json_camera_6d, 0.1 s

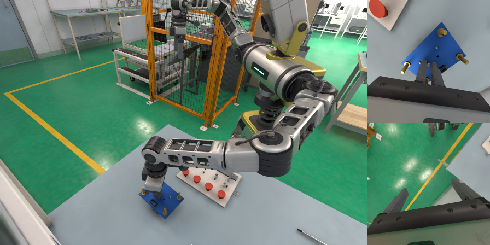R -30 -357 928, -6 79 61, 21 61 -77, 110. L -89 241 638, -5 79 61, -11 61 -79, 12. Base. Camera 647, 6 -79 -61
{"right": {"position": [-0.030, -0.357, 0.928], "rotation": [0.976, -0.086, 0.200, 0.211, 0.608, -0.765], "gripper": 0.110}, "left": {"position": [-0.089, 0.241, 0.638], "rotation": [0.993, 0.110, -0.052, -0.108, 0.607, -0.787], "gripper": 0.012}, "base": [0.000, 0.000, 0.000]}

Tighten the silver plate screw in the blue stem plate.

{"right": {"position": [-0.030, -0.357, 0.929], "rotation": [0.976, -0.086, 0.200, 0.211, 0.608, -0.765], "gripper": 0.110}, "left": {"position": [-0.089, 0.239, 0.637], "rotation": [0.993, 0.109, -0.049, -0.105, 0.607, -0.788], "gripper": 0.022}, "base": [0.000, 0.000, 0.000]}
